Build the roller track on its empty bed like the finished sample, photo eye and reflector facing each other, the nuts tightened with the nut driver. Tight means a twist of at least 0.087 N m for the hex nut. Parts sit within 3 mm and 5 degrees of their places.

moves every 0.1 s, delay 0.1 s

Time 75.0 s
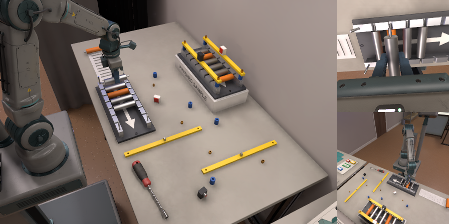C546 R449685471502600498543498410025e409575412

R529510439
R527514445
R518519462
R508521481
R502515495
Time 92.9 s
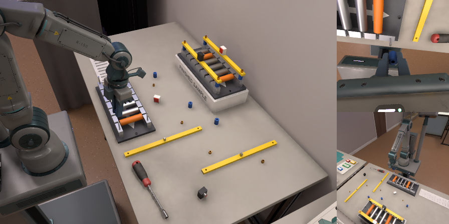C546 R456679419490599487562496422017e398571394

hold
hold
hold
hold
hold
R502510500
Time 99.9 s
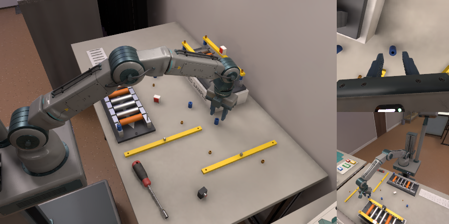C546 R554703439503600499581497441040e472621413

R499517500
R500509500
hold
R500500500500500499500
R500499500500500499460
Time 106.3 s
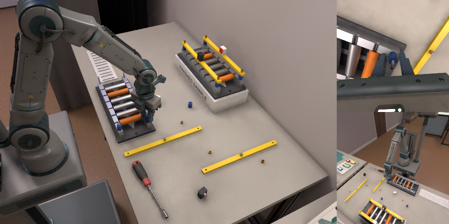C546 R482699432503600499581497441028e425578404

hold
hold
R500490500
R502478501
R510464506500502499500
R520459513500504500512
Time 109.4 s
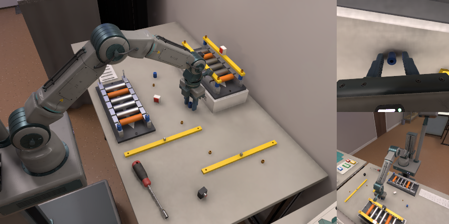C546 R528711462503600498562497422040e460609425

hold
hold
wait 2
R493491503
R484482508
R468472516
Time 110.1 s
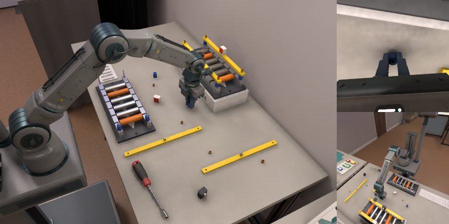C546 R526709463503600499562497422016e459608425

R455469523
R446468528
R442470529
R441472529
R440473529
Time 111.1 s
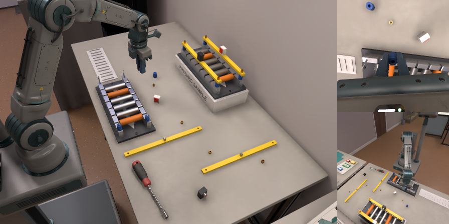C546 R470681490503600498562497422016e424584426

R447491529
R464504520
R482513510
R495512502
hold
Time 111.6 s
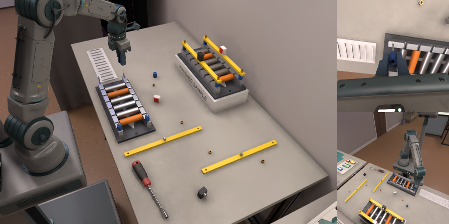C546 R451681500503600498562497422016e415582429

R500500500
hold
R501502500
R501510499
R501518499499500500500
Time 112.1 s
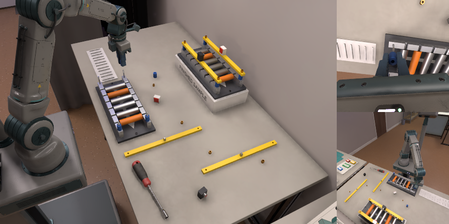C546 R451682500503600498562497422016e416582429

R500520499
R500516499
R500509499
hold
hold
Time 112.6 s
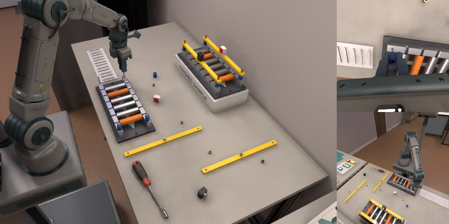C546 R451690500503600498562496422016e418584432

hold
R500506500
R500513500
R501520499
R501522499
R501519499
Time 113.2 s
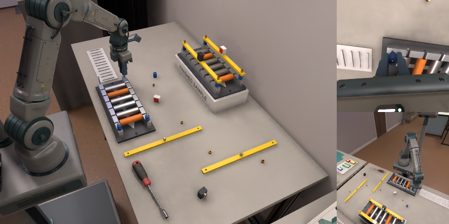C546 R451696500502600497562496422016e419585434

R501513500
R500507500
hold
hold
R501500500
hold
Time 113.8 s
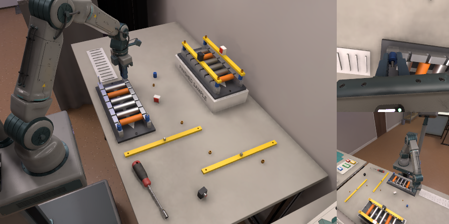C546 R451700500502600498562497422016e420587436

hold
hold
R500500500
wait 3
R500500500500500500515
R500500500500500500512
hold
hold
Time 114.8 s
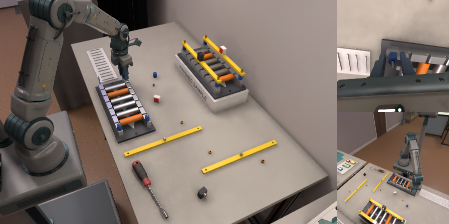C546 R451700500503600498562496422028e420587436

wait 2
R501492499
R503482500
R509467503
R518459507500500500512
R534465515
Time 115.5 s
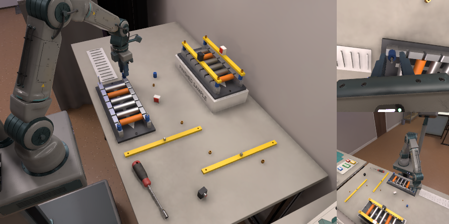C546 R453693500503600498562496422028e419585434

R547480521
R554500525
R554514525
R549526521
R543532517501500500500
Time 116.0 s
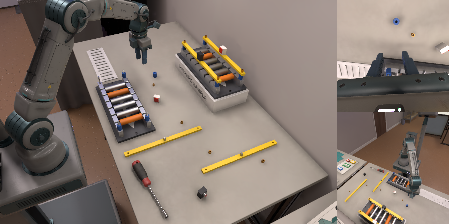C546 R475685510502600497562496422040e430594441

R528530511
R514524505
R504513502
R501505500
hold
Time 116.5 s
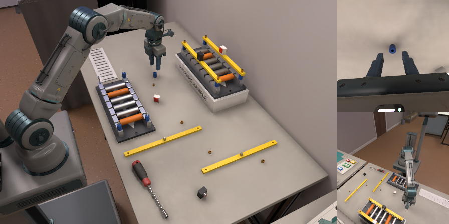C546 R487697516502600498562497422040e439607448

hold
R498507500
R497516499
R497525499500500499500
R498527500
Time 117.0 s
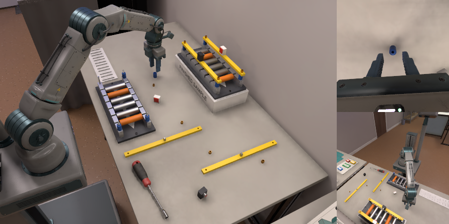C546 R487701516502600498562497422040e440607449

R498523500
R500516499
R500508499
hold
hold
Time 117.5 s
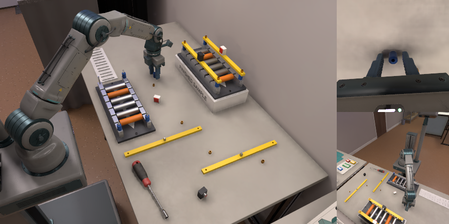C546 R486711515503600498562497422040e441610451

R500499500500500500460
hold
hold
hold
hold
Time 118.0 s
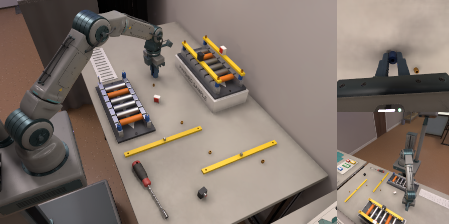C546 R486710515503600498562497422016e441610451

hold
R496489498
R490478495
R475466489
R460462482
R447461477
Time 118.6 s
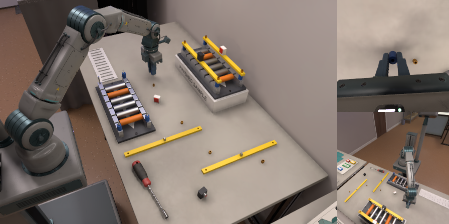C546 R482703513503600498562497422016e437604447

R441463475
R439469474
R439473473
R438478472
R437481472
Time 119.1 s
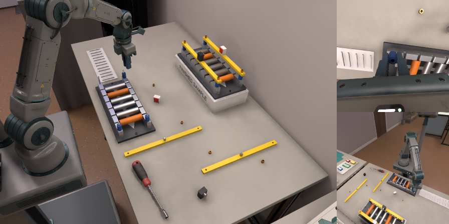C546 R453686501504600499562497422016e417583431

R438486472
R444492474
R461503482
R480511491
R494511498
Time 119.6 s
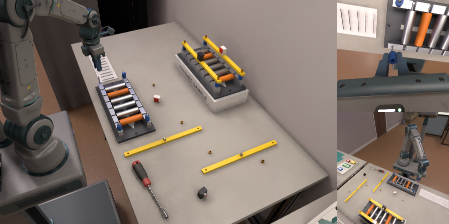C546 R425680488504600499562497422016e402574415

hold
hold
hold
R502507500
R503513500500500501500
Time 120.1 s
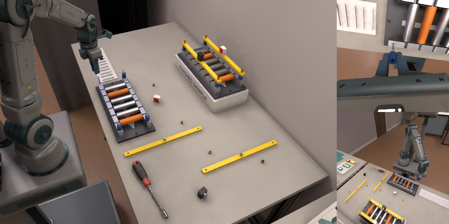C546 R424683487503600498562497422016e402575416

R503515500
R502511500
R500506500
hold
hold
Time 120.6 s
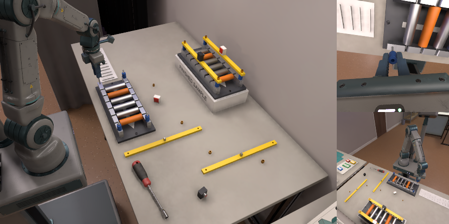C546 R425688487502600498562497422016e404576419

hold
R500506500
R500513500
R500520500
R500521501
R500518500
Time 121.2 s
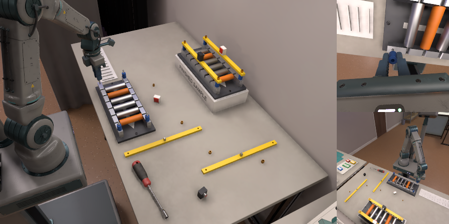C546 R425693487502600498562497422016e406577422

R500512500
R501506500
hold
hold
R500500500
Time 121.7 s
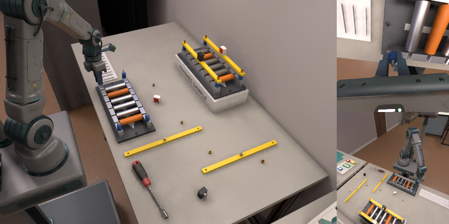C546 R425699487502600498562497422016e407578425

R500500500500500500514
R500500500500500500512
hold
hold
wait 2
R500487500
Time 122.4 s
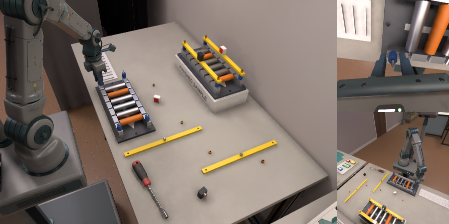C546 R425699488502600498562497422028e407578425

R501474499
R504467497
R511470493500501500512
R527478484501502499500
R543486473501502499500
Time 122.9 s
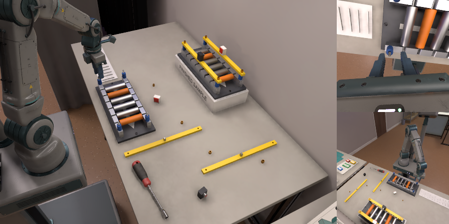C546 R428686486502600498562497421040e405575418

R554492465501502499500
R558494464501503499500
R559495462500503498500
R560496460500503498500
R560497461501503498500
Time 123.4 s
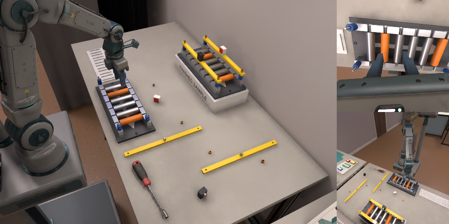C546 R456682468505600500558497419040e407574410

R560498462501503498500
R559499463501503498500
R559499463500503498500
R559499464500503498500
R560499465501503498500
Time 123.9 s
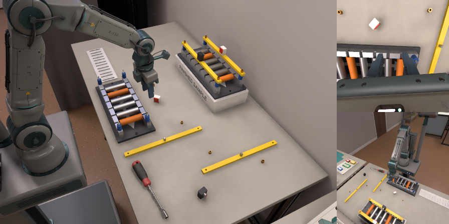C546 R487681449507600501554497416040e417576409

R560500464501503498500
R560502462501503498500
R560503461501503498500
R560504460501503498500
R560504460500503498500
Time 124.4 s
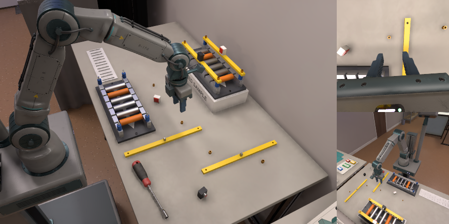C546 R517682431510599503549498413040e434582408

R561505461500503498500
R560505461501503498500
R559506461501503498500
R558508462501502497500
R557511464500502498500
